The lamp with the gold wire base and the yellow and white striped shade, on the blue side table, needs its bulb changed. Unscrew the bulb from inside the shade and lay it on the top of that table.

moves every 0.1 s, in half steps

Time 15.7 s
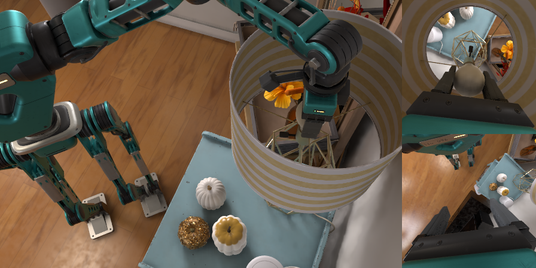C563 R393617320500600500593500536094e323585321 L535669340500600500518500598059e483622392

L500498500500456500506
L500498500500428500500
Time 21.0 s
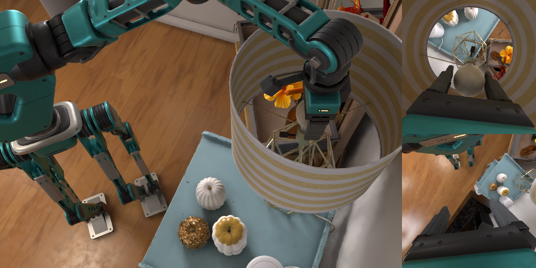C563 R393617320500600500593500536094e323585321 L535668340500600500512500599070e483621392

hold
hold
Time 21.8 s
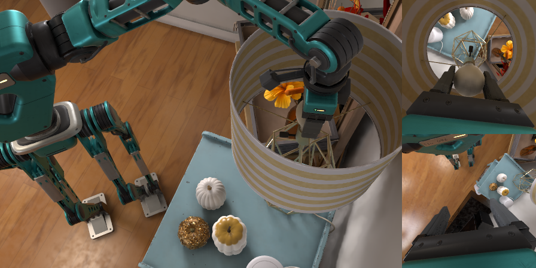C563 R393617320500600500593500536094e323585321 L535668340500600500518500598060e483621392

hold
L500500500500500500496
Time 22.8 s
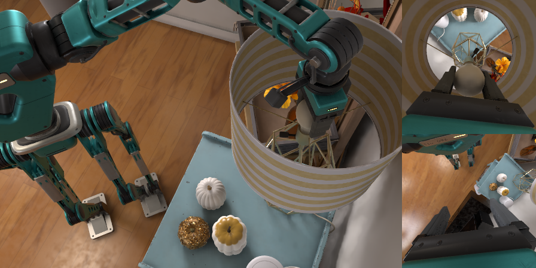C563 R393617320500600500593500536094e323585321 L535668340500600500468500595059e482620391

L500498500502394500500
L500498500500392500500
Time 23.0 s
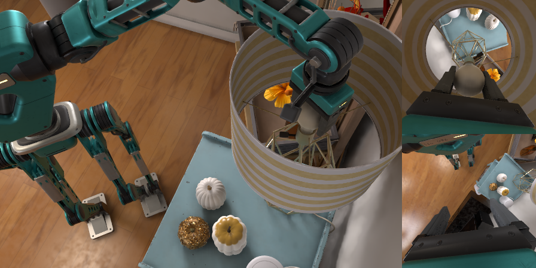C563 R393617320500600500593500536094e323585321 L535668340500600500433500574059e482620391

L500498500500392500500
L500498500500394500500
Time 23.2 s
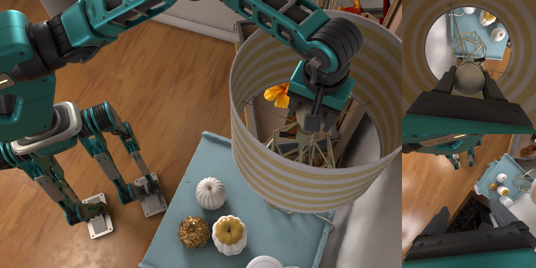C563 R393617320500600500593500536094e323585321 L535668340500600500408500540059e481618390

L500498500500394500506
L500498500500392500500
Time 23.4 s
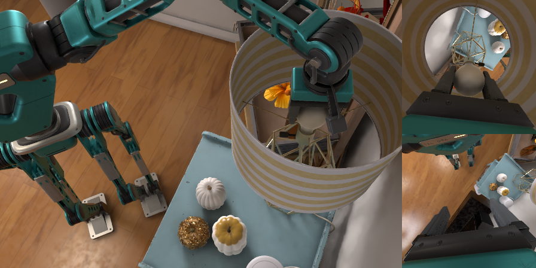C563 R393617320500600500593500536094e323585321 L535668340500600500400500501059e480617390

L500498500500392500500
L500498500500394500500
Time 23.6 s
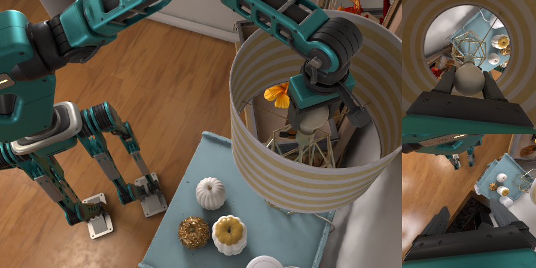C563 R393617320500600500593500536094e323585321 L535668340500600500408500460059e479615389

L500498500500394500500
L500498500500394500500
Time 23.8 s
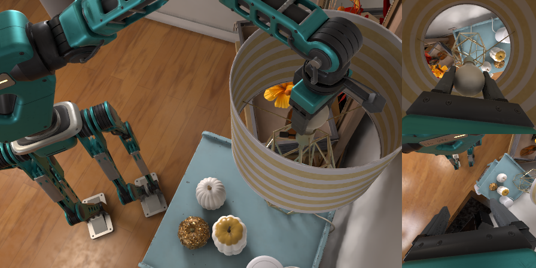C563 R393617320500600500593500536094e323585321 L535668340500600500432500427059e478614388

L500500500500392500500
L500500500500394500500
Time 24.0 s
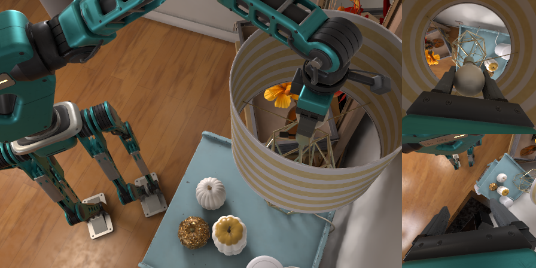C563 R393617320500600500593500536094e323585321 L535668340500600500467500405059e477612387

L500500500500394500500
L500500500500392500500
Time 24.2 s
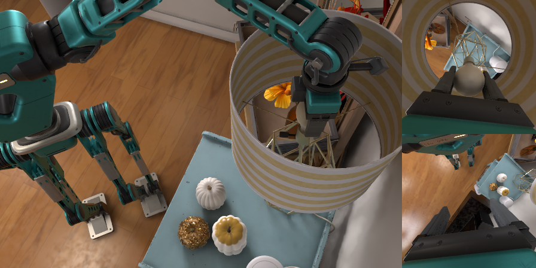C563 R393617320500600500593500536094e323585321 L535668340500600500508500400059e476611385

L500500500500392500500
L500500500500402500500
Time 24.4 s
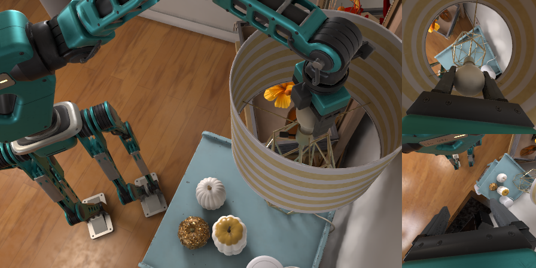C563 R392617320500600500593500536094e323585321 L535668340500600500548500412059e475609384

L500500500500416500500
L500496500500444500500
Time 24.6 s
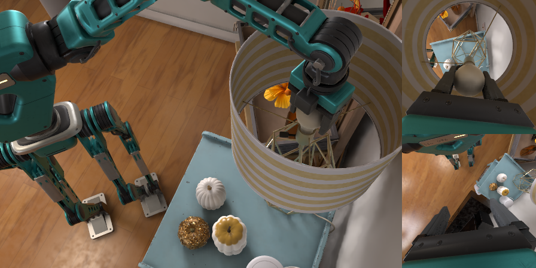C563 R393617320500600500593500536094e323585321 L535668340500600500574500432059e474608382

L500494500500478500500
L500494500
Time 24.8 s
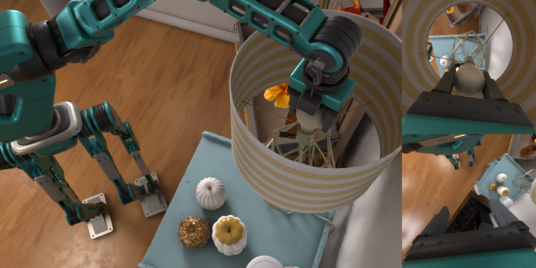C563 R393617320500600500593500536094e323585321 L535667340500600500580500440059e474608382

hold
L500498500500500500500
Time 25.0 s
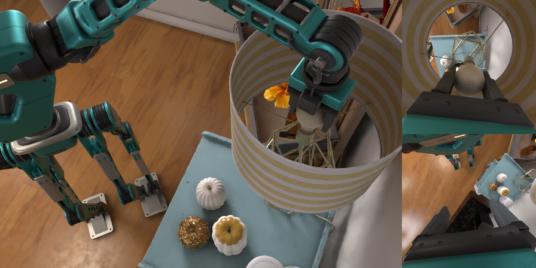C563 R393617320500600500593500536094e323585321 L535667340500600500580500440059e474608382

hold
L500500500
L500492500
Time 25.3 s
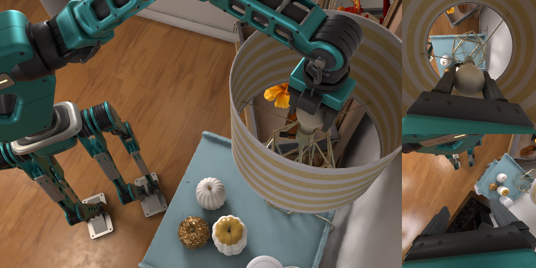C563 R393617320500600500593500536094e323585321 L535666340500600500580500440059e474608382

L500480500
L500470500
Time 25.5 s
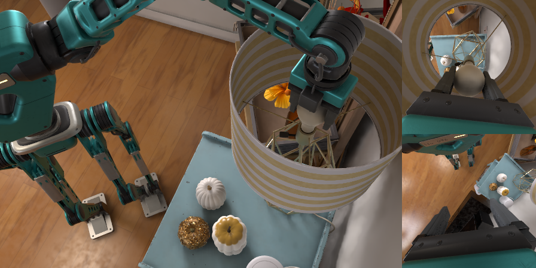C563 R393617320500600500593500536094e323585321 L535664340500600500580500440059e473607381

L500466500
L500460500
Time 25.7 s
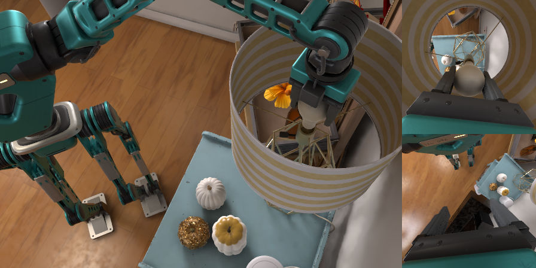C563 R393617320500600500593500536094e323585321 L535660340500600500580500440059e473607381

L500450498
L496432499498500500500
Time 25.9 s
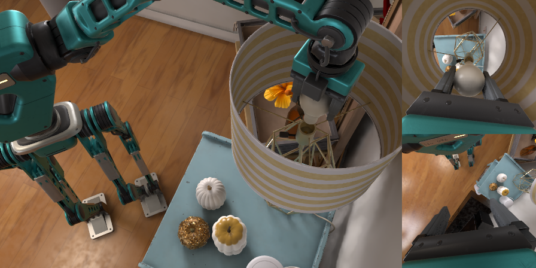C563 R393617320500600500593500536094e323585321 L535653340500600500580500440059e472607379

L490416502496502503500
L475408505491504504500
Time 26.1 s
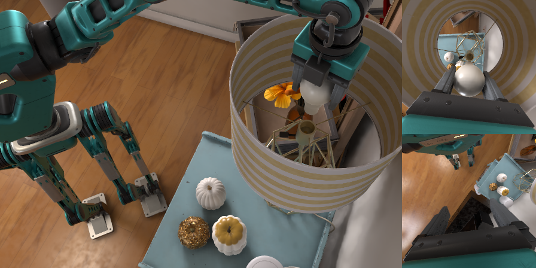C563 R393617320500600500593500536094e323585321 L533643340499600497580499439059e472606377

L455408508483506506500
L439412511475508509500
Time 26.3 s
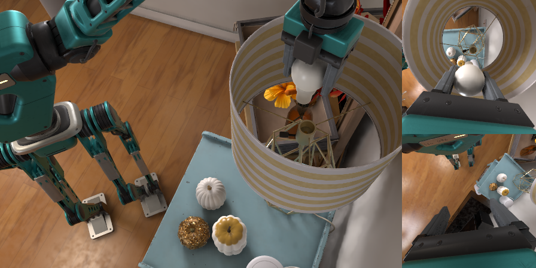C563 R393617320500600500593500536094e323585321 L527633341497599489578496438059e469603380

L429420513471508510500
L421432513470508511500e474476598
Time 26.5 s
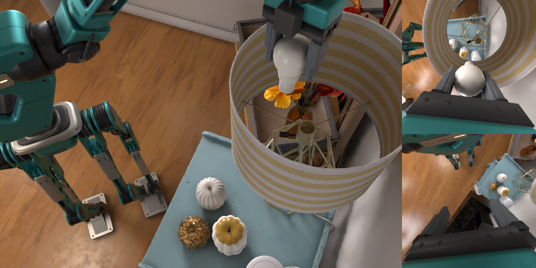C563 R393617320500600500593500536094e323585321 L519624342493597478576491436059e466599388

L411442515468508511500e479490615
L407458514465504509500e485512624
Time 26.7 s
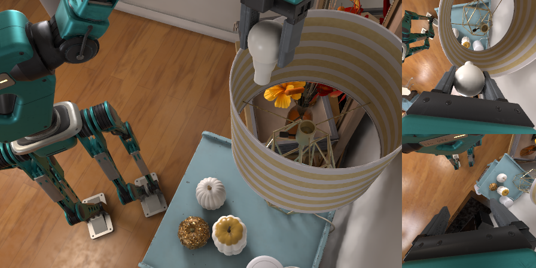C563 R393617320500600500593500536094e323585321 L509618344489593466575485435059e463597401

L402476510463502510500e488532627
L402502508465502509500e487548623
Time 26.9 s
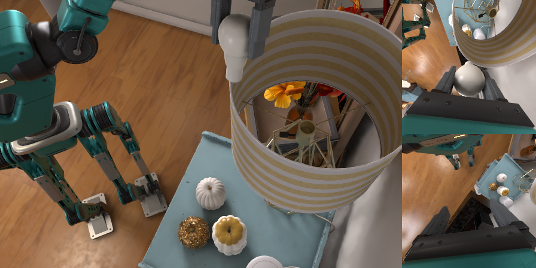C563 R392617320500600500593500536094e323585321 L498617345486587453575478438059e461600415

L408530507467502509500e487562615
L419558503468502505500
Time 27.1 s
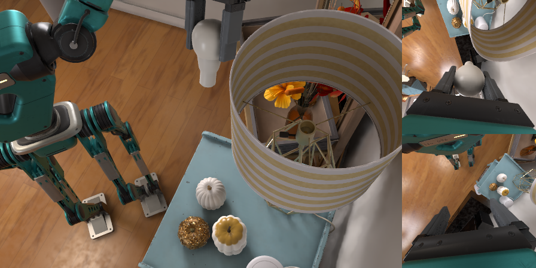C563 R392617320500600500593500536094e323585321 L488621345484580443575472440059e459607429

L434578500474502501500
L451592498479504498500
